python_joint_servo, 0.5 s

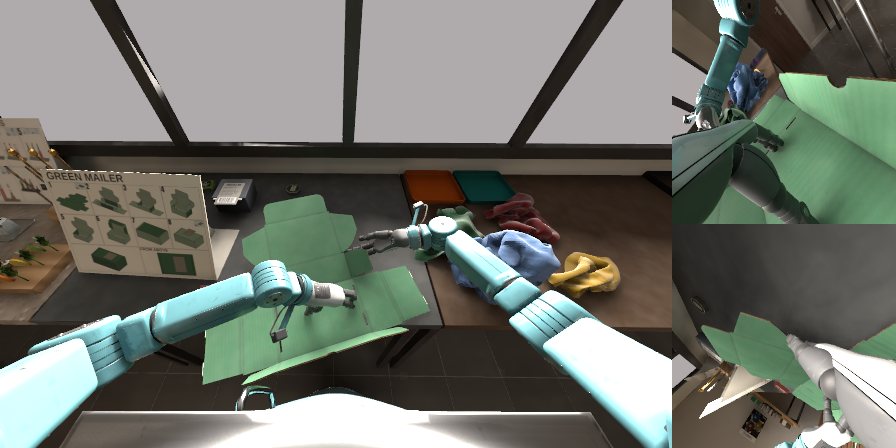R joints 39 24 -43 59 120 -67 86, 503 -55 976, 5 92 38, -4 38 -92, 31, tips 55 104 74, 27 144 97, 6 156 99. L joints 34 31 -68 110 42 -53 -15, 341 16 865, 12 -1 -99, -19 98 -3, 96, tips 15 13 123, 21 -106 124, 4 -108 125. Torso joints 399. Base. Head 0 49. Camera 118 0 1453, 66 0 -75, 0 -100 0
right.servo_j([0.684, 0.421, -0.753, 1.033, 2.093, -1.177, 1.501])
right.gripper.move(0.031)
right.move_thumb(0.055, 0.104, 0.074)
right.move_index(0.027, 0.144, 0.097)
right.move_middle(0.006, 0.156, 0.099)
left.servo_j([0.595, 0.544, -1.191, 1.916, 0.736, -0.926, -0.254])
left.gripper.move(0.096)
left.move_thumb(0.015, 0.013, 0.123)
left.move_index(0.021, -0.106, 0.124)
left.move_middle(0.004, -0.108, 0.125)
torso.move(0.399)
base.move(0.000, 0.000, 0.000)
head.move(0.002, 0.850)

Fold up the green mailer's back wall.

right.servo_j([0.712, 0.391, -0.736, 0.961, 2.107, -1.331, 1.280])
right.gripper.move(0.015)
right.move_middle(-0.003, 0.144, 0.111)
left.servo_j([0.599, 0.529, -1.204, 1.890, 0.733, -0.943, -0.257])
left.move_thumb(0.014, 0.011, 0.123)
left.move_middle(0.004, -0.113, 0.125)
head.move(0.004, 0.849)
